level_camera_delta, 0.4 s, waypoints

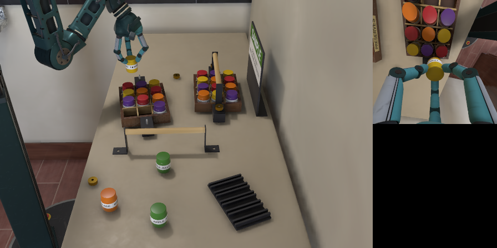R -200 635 1276, -1 100 1, -97 -1 25, 32, tips 0 -24 151, 21 12 152, -20 12 152. Base. Camera 1632, 0 59 81, 100 1 0

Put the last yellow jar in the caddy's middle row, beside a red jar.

R533504404499552500486t500528485i464479474m535479474 B500500500
